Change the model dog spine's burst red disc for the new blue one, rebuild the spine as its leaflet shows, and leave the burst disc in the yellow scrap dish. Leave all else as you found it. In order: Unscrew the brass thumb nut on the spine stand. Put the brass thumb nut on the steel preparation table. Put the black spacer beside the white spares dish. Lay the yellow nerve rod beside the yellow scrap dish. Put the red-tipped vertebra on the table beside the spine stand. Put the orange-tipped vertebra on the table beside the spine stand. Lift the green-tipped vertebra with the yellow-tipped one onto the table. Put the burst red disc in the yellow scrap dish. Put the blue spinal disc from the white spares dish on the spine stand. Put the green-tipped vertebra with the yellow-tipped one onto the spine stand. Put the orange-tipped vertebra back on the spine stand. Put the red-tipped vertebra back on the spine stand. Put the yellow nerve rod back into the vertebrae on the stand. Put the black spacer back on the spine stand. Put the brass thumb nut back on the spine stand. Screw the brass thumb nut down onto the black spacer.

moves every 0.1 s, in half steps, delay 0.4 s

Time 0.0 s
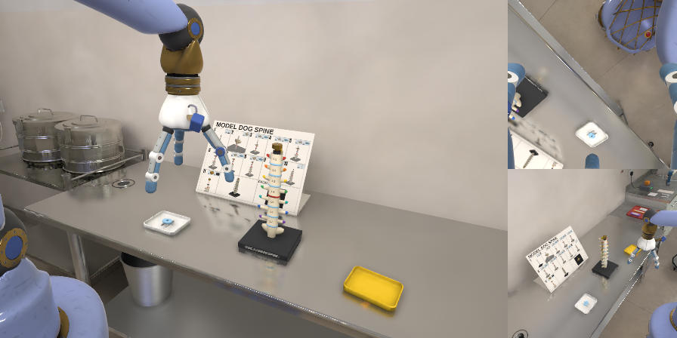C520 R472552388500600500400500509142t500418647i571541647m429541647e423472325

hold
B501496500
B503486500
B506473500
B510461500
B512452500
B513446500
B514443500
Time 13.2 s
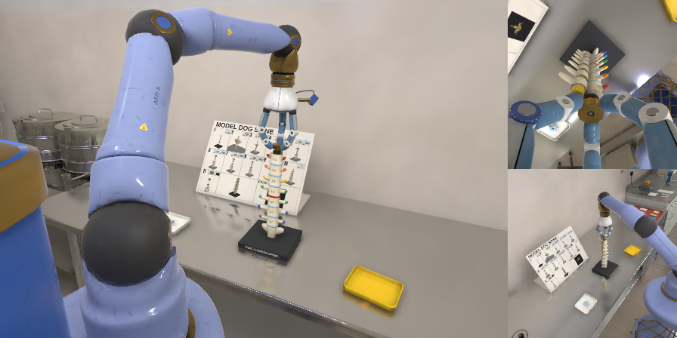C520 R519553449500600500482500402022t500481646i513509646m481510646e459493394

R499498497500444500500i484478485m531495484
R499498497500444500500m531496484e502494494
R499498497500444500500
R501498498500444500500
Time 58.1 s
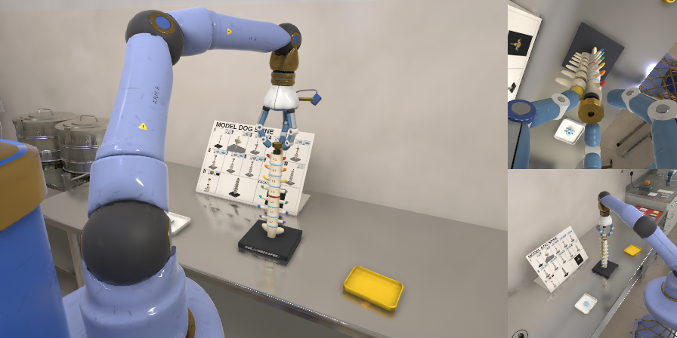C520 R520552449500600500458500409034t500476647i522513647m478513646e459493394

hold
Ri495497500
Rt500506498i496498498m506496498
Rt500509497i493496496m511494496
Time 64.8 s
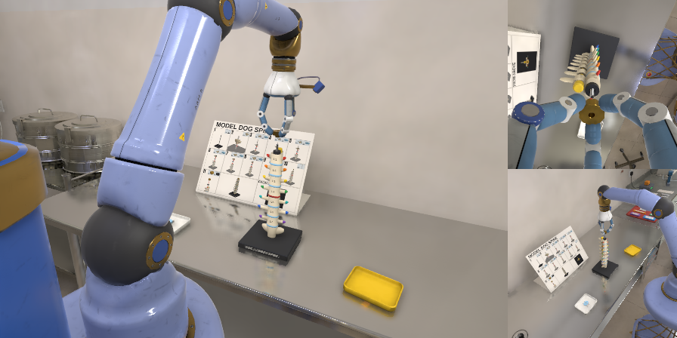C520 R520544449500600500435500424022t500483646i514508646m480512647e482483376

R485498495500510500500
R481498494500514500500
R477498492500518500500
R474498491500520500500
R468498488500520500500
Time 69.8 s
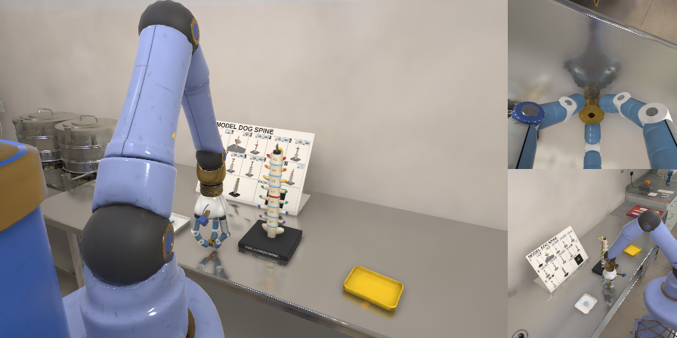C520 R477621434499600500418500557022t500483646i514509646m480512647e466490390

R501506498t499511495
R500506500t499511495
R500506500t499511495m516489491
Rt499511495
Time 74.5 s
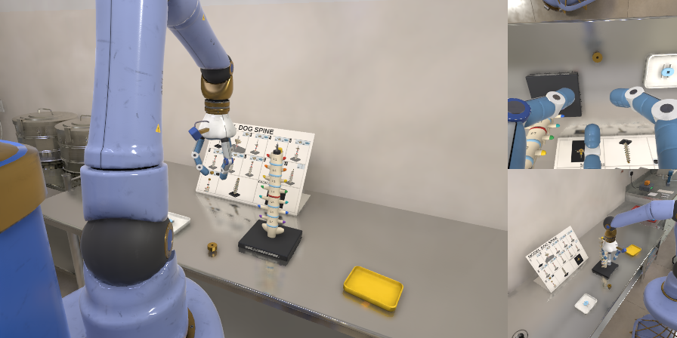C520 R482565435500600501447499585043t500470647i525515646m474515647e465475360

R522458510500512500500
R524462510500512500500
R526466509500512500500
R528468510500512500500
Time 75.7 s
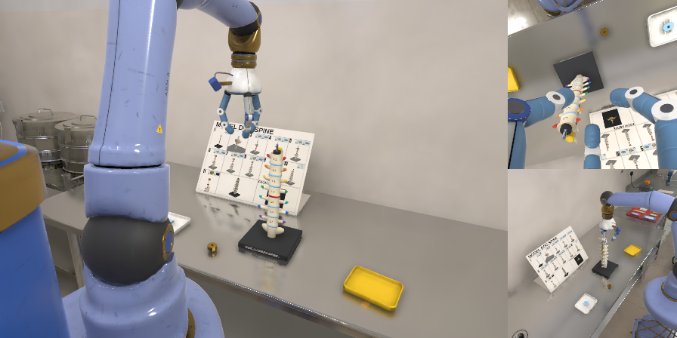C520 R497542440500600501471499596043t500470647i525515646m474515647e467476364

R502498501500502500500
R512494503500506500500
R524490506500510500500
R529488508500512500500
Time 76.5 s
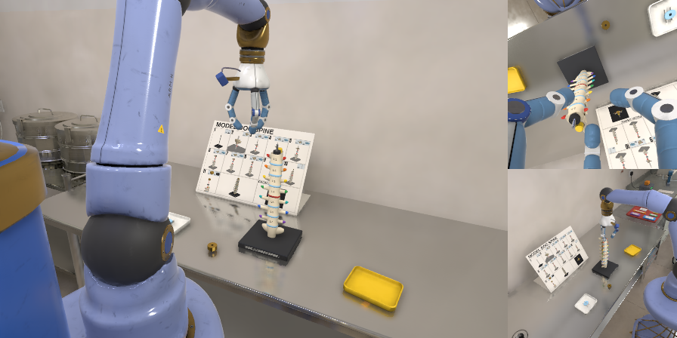C520 R501540442500600501478499597043t500470647i525515646m474515647e468477367

R525498509500512500500e502510520
R525500509500512500500
R523500508501514498500
R523502508500514500500
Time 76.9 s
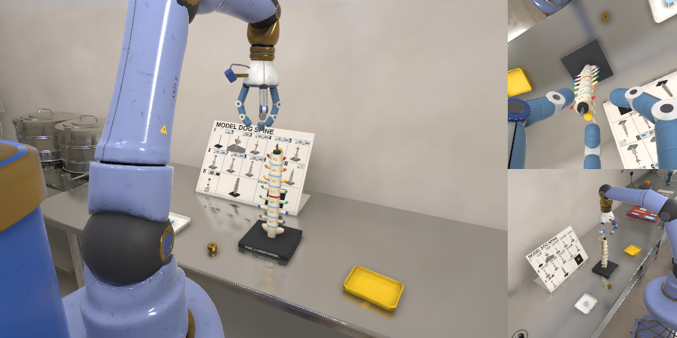C520 R507538444500600500487500599043t500470647i525515646m474515647e470479371

R521502507500514500500
R521504507500512500500
R517506505501512498500
R516508503501512498500
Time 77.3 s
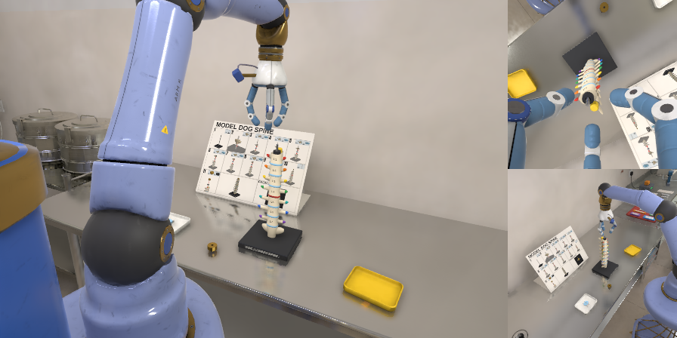C520 R512538446500600500497500600043t500470647i525515646m474515647e471481375

R514510504500514500500
R511510505500514500500
R509510504500512500500
R508510501500512500500
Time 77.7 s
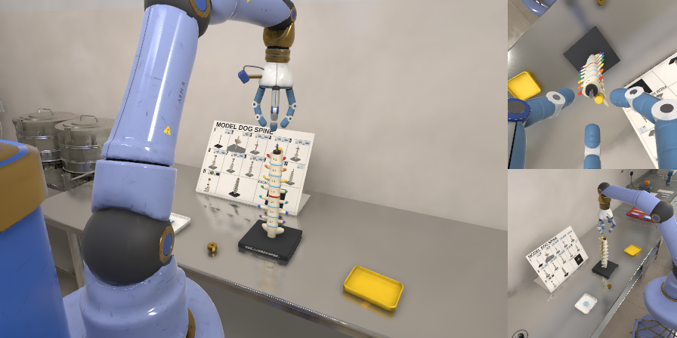C520 R516539447500600500507500600043t500470647i525515646m474515647e473483379

R508512501500514500500
R508512501500514500500
R506510502500512500500
R504510502500512500500
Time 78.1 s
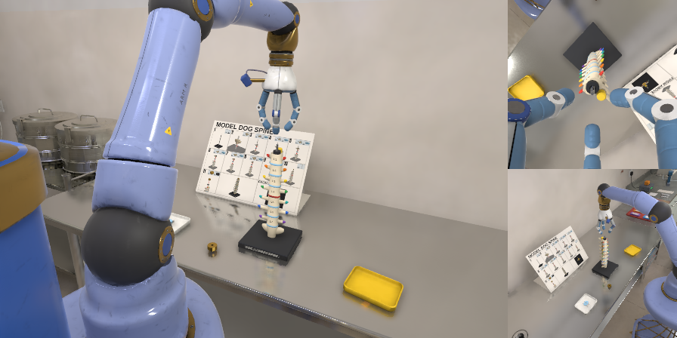C520 R518541448500600500515500599043t500470647i525515646m474515647e474484380

R500510500500512500500
R500510500500514500500
R500508500500512500500
R500508500500512500500
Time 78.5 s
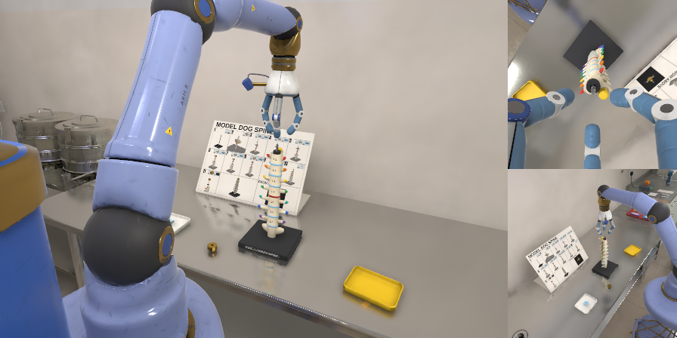C520 R519544448500600500526500597043t500470647i525515646m474515647e474485381

R500506500500510500500
R500506500501508498500
R500506500501508498500
hold
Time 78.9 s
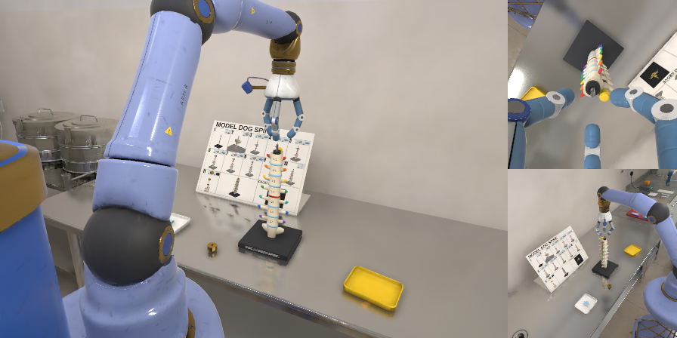C520 R519546448500600500534500594043t500470647i525515646m474515647e474485382

R500502500500504500500
hold
hold
hold
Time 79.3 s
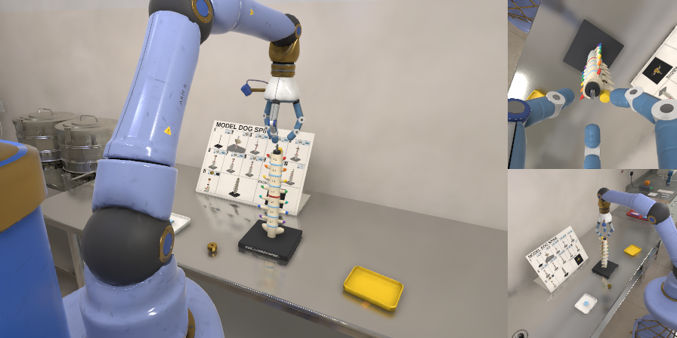C520 R519547448501600500539500592043t500470647i525515646m474515647e474485382

R500506500
R500512500
R498520499
R498524499
R498526499
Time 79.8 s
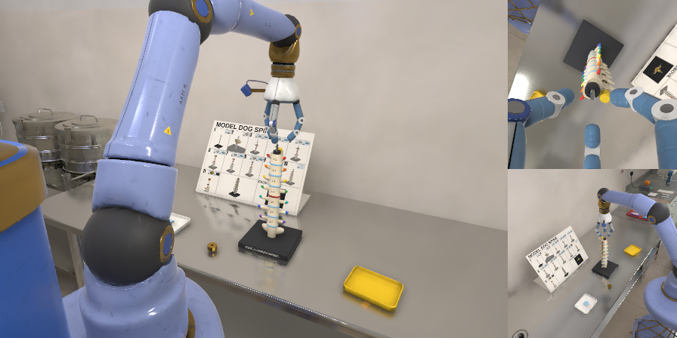C520 R519548448501600500540500592043t500470647i525515646m474515647e473485382

R497526501
R497524501
R498518499
hold
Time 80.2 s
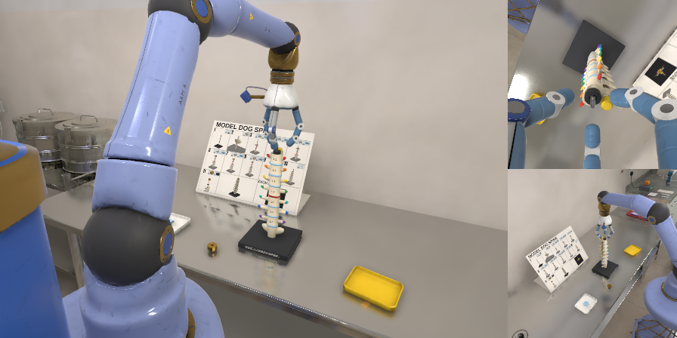C520 R519552448500600500540500592043t500470647i525515646m474515647e473485382

R500502500
hold
hold
Rt500504500i498499500m502499500
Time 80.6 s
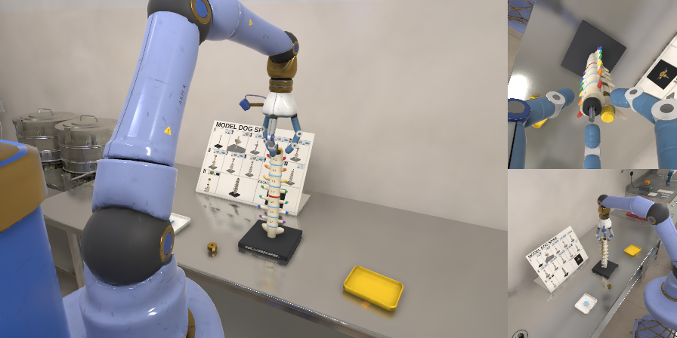C520 R518557448500600500540500592043t500470647i525515646m474515647e473485382

Rt500506500i496498500m504497500
Rt500506500m504497500
Rt500506500i496498500m504497500
Rt500506500i496497500m505498500
Rt500506500i496497500m505498500
Rt500506500i496497500m505498500
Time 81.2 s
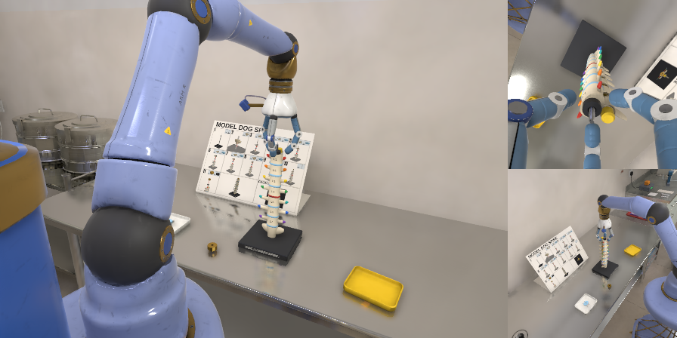C520 R519557448501600500540500592038t500474647i524514646m476514647e473485382

Rt500506500i496498500m505497500
Rt500501500i496498500m505497500
Rt500500499i496498500m505497500
Ri496498500m501499499
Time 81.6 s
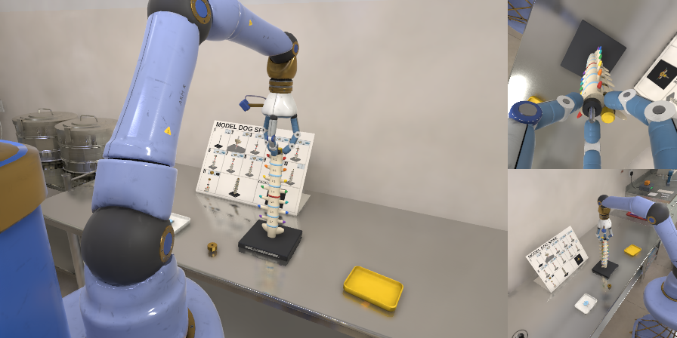C520 R519557448501600500540500592025t500481647i519511646m482511647e473485382

Rt500506498i497498498m504498497
Rt500509497i493496496m508496496
Rt500507498i495497497m507496497
hold
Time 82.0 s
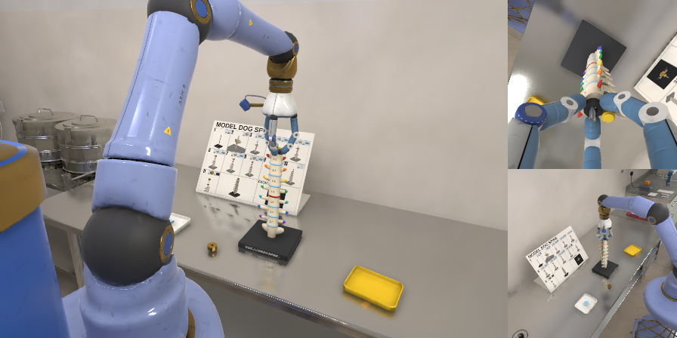C520 R519556448501600500540500592018t500483647i515509647m485509648e473485382

R500500500
R500496500m507496497
R500492500
R502484501
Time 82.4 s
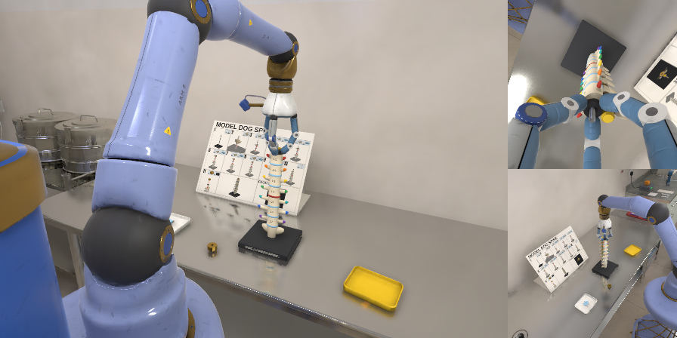C520 R519556448501600500540500592017t500485647i515509647m485509647e473485382

R502476501t500507497i494496496m508495496
R500474500t500508497i493496497m508495496
R500476500
R500476500t500506497
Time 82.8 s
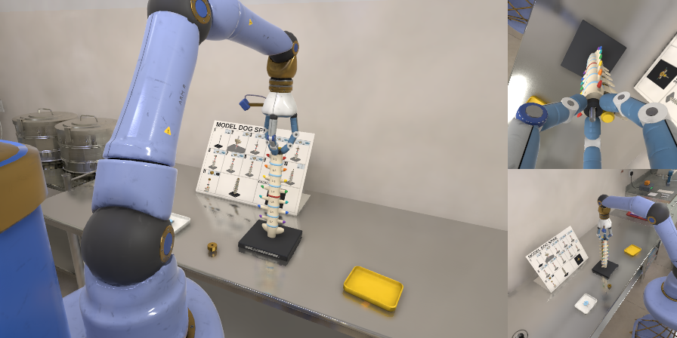C520 R519556448501600500540500592017t500485647i515509647m485509647e473485382

R502478501i494497497
R500482500
R500488500
R500494500
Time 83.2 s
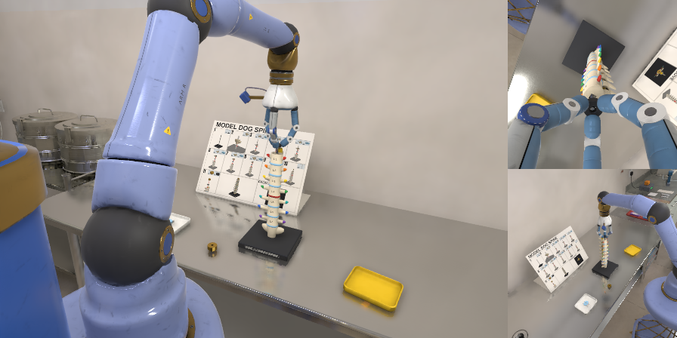C520 R519551448501600500540500592012t500487647i513507646m488507646e473485381

Ri494496496m507495496
hold
hold
R492500499i495497498
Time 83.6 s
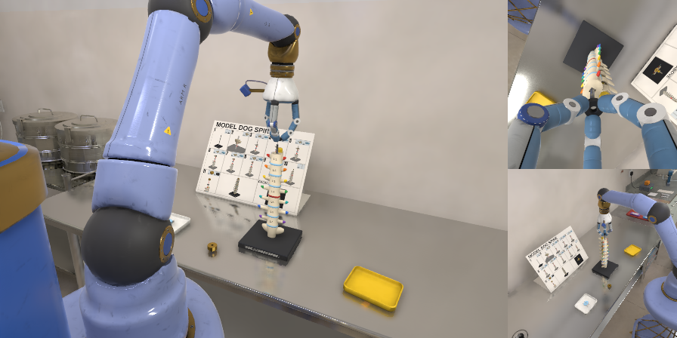C520 R519547448501600500540499592012t500487646i513508646m488508646e473485381

R482498496t500505498m506498498
R472498494
R467500496
R458500497i494496496
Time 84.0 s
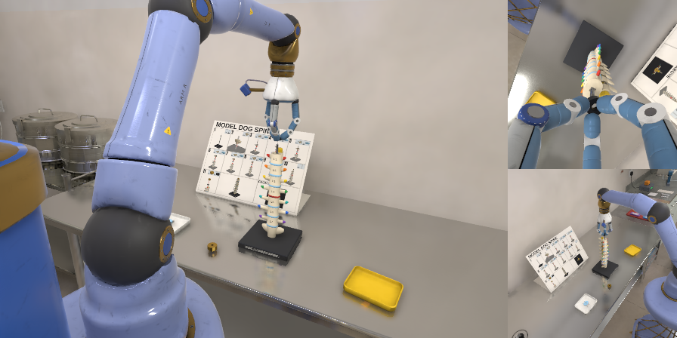C520 R519547448501600500540500592010t500488646i512507645m489506645e473485381

R448500495499500502500
R438500493
R431502492
R427506492
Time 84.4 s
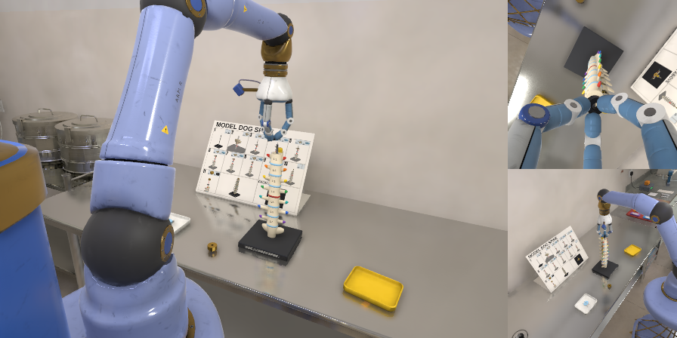C520 R513547447501600500540499592009t500489646i513507646m490507645e470482378

R425510491
R427516492
R431520492
R435526494
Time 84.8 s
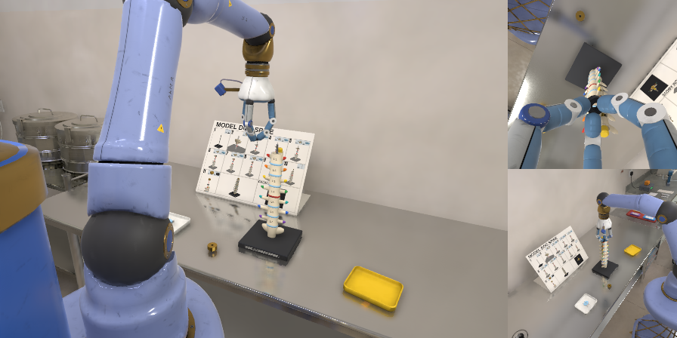C520 R501547446500600500540500592009t500489646i513507645m490507645e467480373

R440530493
R443536495
R447542497
R451550496
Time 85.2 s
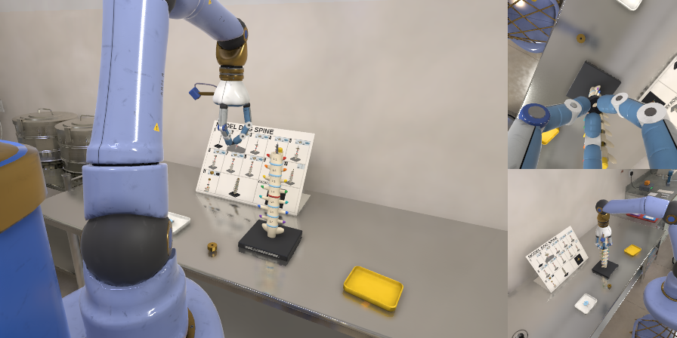C520 R486551444500600500540500592009t500489646i513507645m490507645e463477368

R458554497
R462558497
R467564496
R471568496
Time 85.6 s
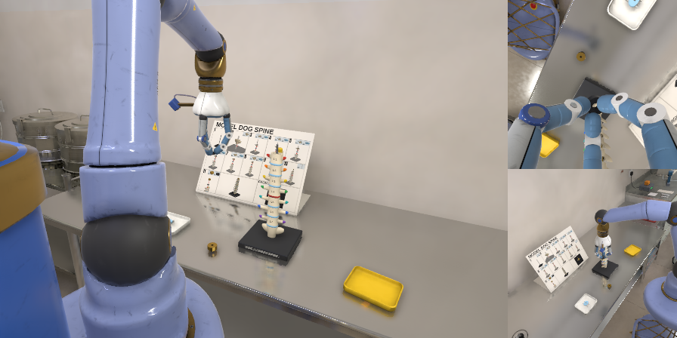C520 R473560443500600500540500592009t500489646i513507645m490507645e459477366

R477570497
R482570496e483512525
R484572497
R486572498t501503498i492496496m506498497
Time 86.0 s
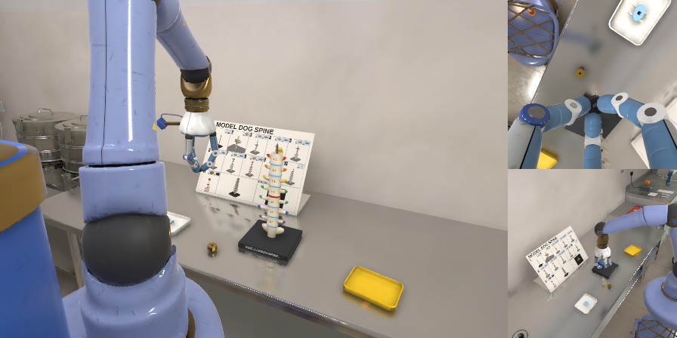C520 R466571442500600500540500591009t500489646i513507645m490507645e458477368

R488574497
R491572496
R492572499
R494570498t501503499m505498498
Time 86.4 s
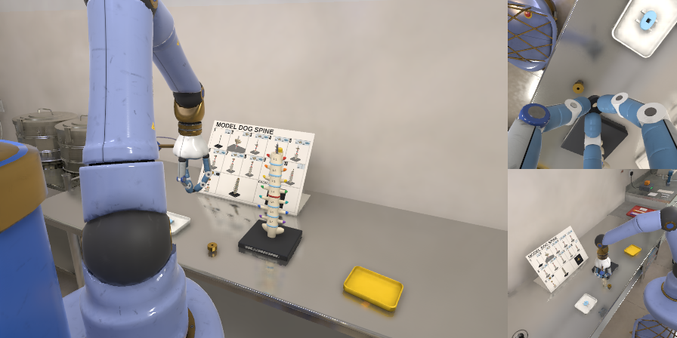C520 R462586441500600500540500592009t500489646i513507645m490506645e454480374

R497568497
R499564497t501503499
R501560498t501503499
R500550500t501503499
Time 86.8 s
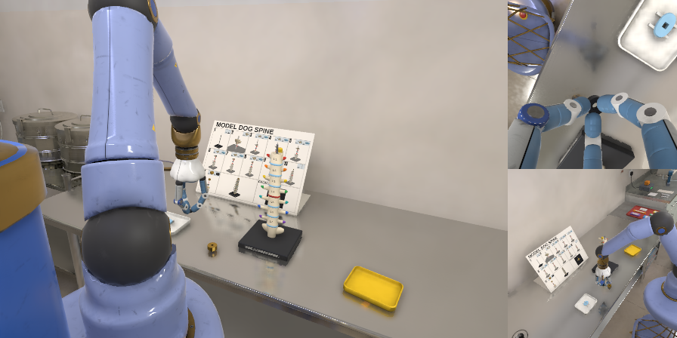C520 R459601441500600500540500592009t500489645i513507645m490507645e452485381

R498540499t501503499
R498530499i492495495
R501524498t501501500i494497497m503500499
R501516498
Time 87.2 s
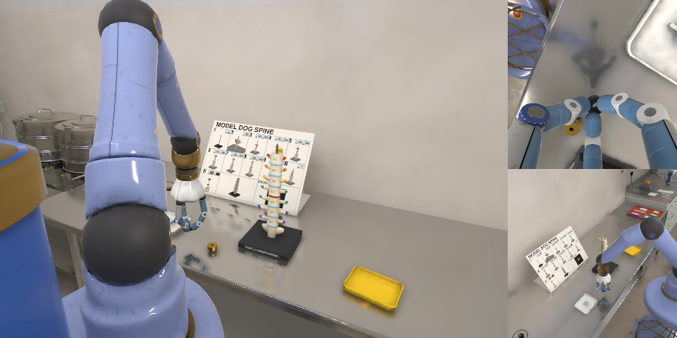C520 R459617440500600500540500592009t500489646i513507645m490507645e451492391

R500512500
R500510500m503500499
R501506503t501502499
R502504501i495497497
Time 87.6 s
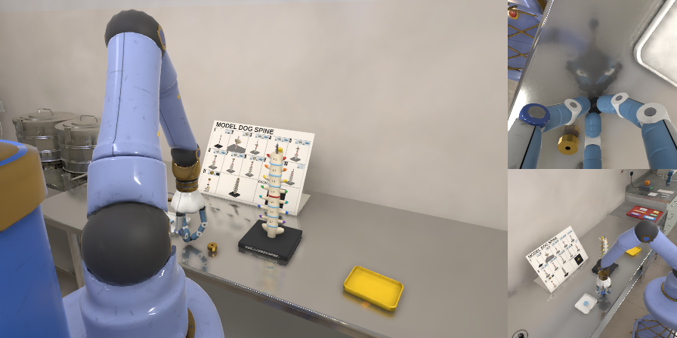C520 R459622440500600500540500592010t500488646i513507645m490507645e451494394

Rt501503498m504499498
R500504500t501504498i494497497m505499497
Ri493497497m506499497
Ri495498498m504499499
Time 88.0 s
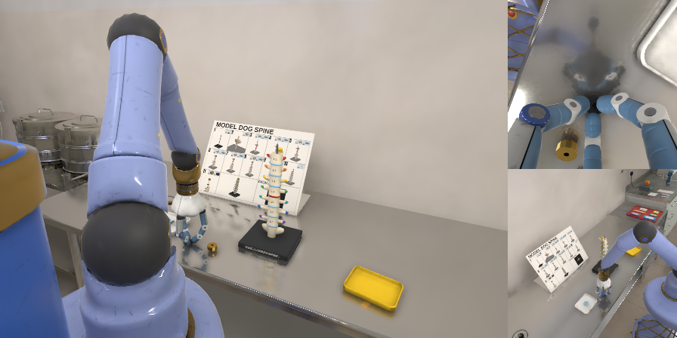C520 R459624440500600500540500592010t500488646i512507645m489507646e451495395

Rt500501500i498499500m501500500
Rt500499500i501500500m499500500
Rt500498500i501501500m499501500
Rt500498500i502501500m498501500
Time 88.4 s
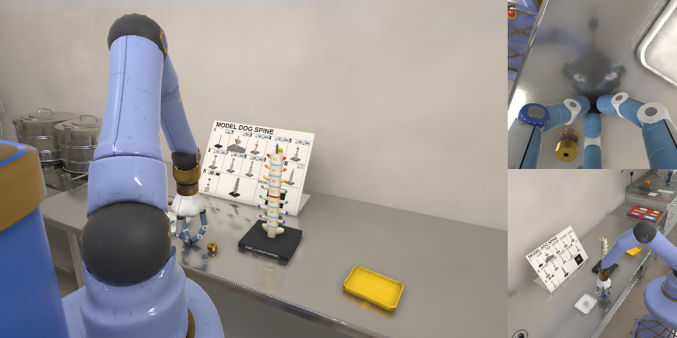C520 R459624440500600500540500592010t500488646i512507645m490506645e451495395

Rt500497500i503502501m498502500
Rt500493500i507504501m495504500
Rt500487500i515509502m490506500
Rt500488500i518511502m489506501
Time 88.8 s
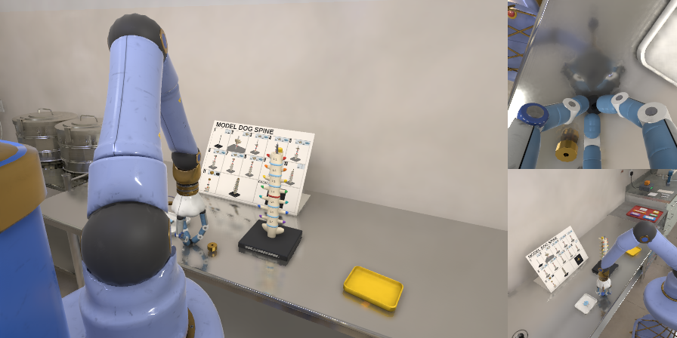C520 R459624440500600500540500592012t500486646i513507644m488507646e451495395

Rt500492500i512508501
Ri502502501
Ri496498500
hold
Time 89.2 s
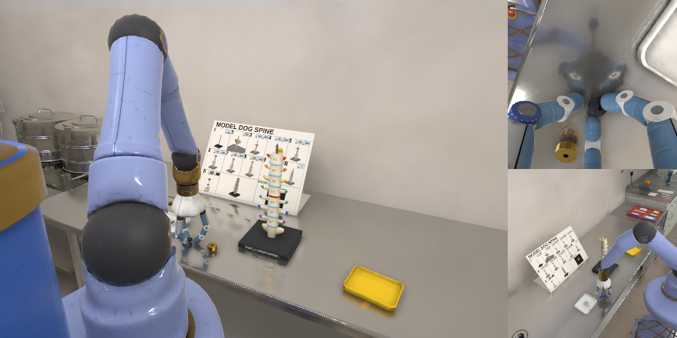C520 R459625440500600500540500592026t500479646i519511645m483510646e451495395

Ri497498500
hold
hold
R500488500
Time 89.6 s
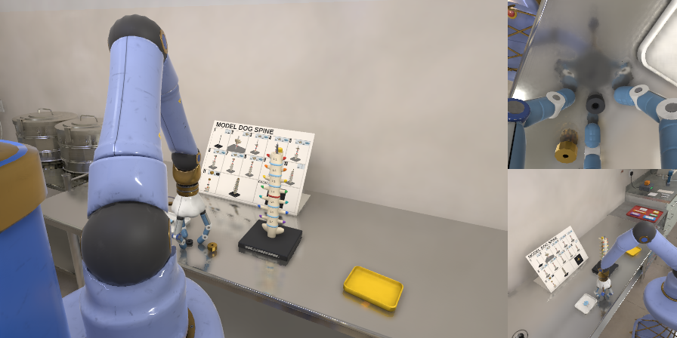C520 R459625441500600500540500592045t500471646i528517647m475514646e451495395

R500474500500504500500
R500462500500506500500
R500454500500508500500
R499442502500510500500
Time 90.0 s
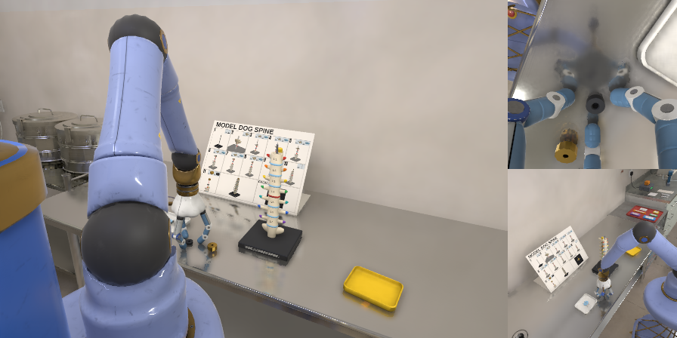C520 R459625441500600500540500592042t500471646i526515646m475514646e451495395

R499432502500512500500
R500422500500512500500
R504414502500514500500
R504406502498514499500
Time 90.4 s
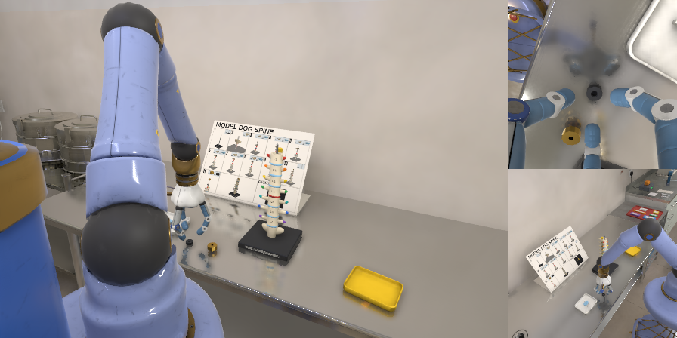C520 R459616441500600500545500590042t500471646i525515646m475514646e451491391

R507400503498514499500
R513398501498512499500
R518396499498512499500
R519402502498514499500
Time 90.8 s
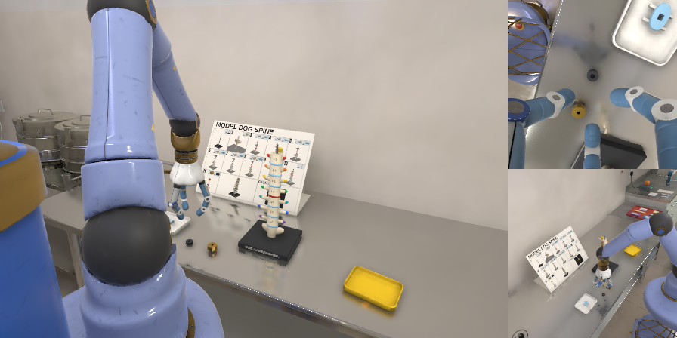C520 R459599441500600501553499585042t500471646i525515646m475514646e451484381

R523406503500514500500
R530414506500512500500
R538420508498512499500
R542428509498514499500
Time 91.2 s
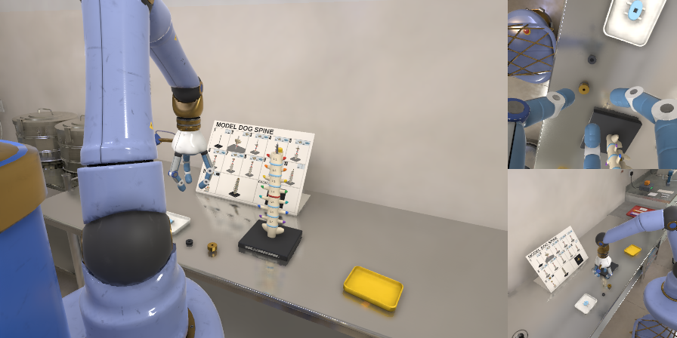C520 R462578441500600501560499580042t500471646i525515647m475514646e454479370

R546436509498514499500
R549442508500514500500
R551448509500512500500
R552454510498512499500
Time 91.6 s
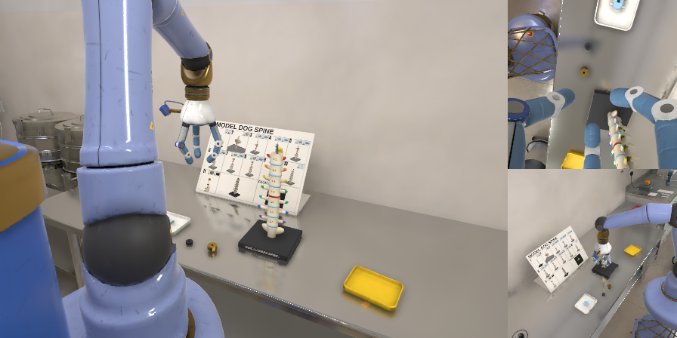C520 R468560442500600501568499574042t500471646i525515647m475514646e457476365

R554462512498514499500
R555466513500514500500
R556470511500514500500
R556474511500512500500e506514531
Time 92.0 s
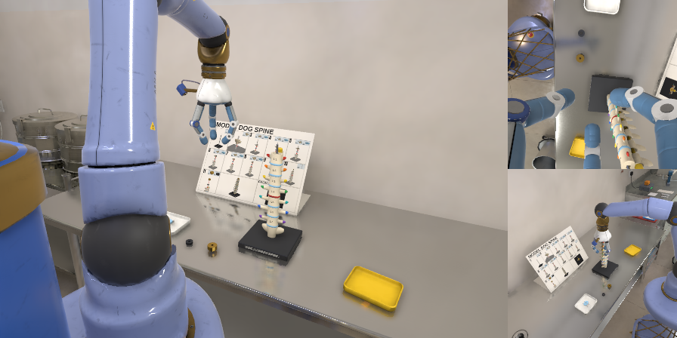C520 R480547445500600501575500566042t500471646i525515647m475514646e460477367

R557480514500512500500
R555486513501512498500
R557488509501514498500
R551492507500514500500
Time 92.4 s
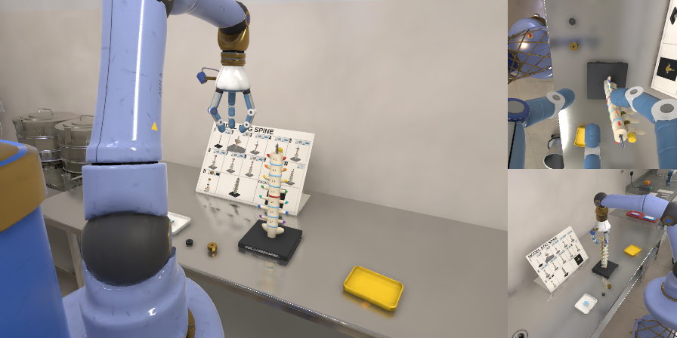C520 R490541447500600500581500559042t500471646i525515647m475514646e462478370

R547496507500514500500
R544500508500512500500
R543502508501512498500
R541504507501514498500
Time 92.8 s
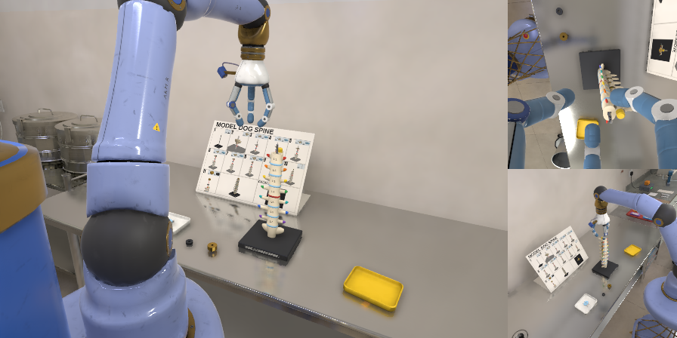C520 R502538450500600500587500550042t500471646i525515647m475514646e465482379

R537504505500514500500
R533508504500514500500
R529510504501512498500
R523512503501512498500
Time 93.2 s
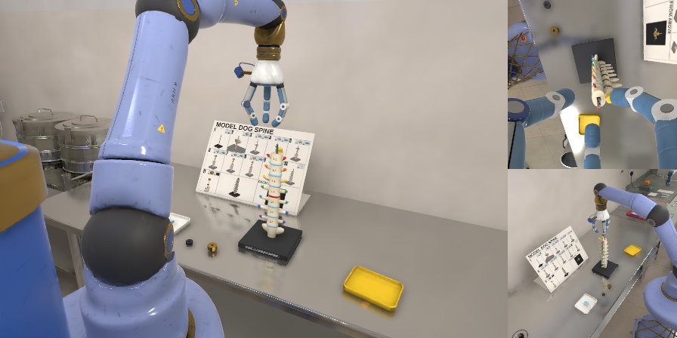C520 R511538451500600500591500542042t500471646i525515647m475514646e469486384

R520512504500514500500
R515514505500514500500
R512516503500512500500
R506514501500512500500
